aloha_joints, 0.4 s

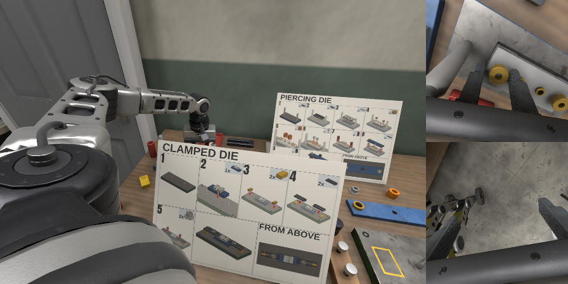R joints 101 -7 63 103 72 115 78, 305 -461 369, 0 0 -100, 0 -100 0, 110. L joints 77 79 -95 79 91 -72 -127, 399 531 70, 0 0 -100, -80 60 0, 34. Torso joints 484. Base. Head 52 36. Camera 94 69 524, 50 64 -58, 79 -62 0
[1.343, 1.377, -1.664, 1.376, 1.587, -1.249, -2.220, 0.31, 1.756, -0.121, 1.096, 1.789, 1.258, 2.002, 1.360, 1.00, 0.484, 0.000, 0.000, 0.000, 0.904, 0.621]

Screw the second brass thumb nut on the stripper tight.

[1.302, 1.380, -1.619, 1.378, 1.579, -1.254, -1.350, 0.31, 1.756, -0.121, 1.096, 1.788, 1.258, 2.002, 1.361, 1.00, 0.484, 0.000, 0.000, 0.000, 0.903, 0.621]
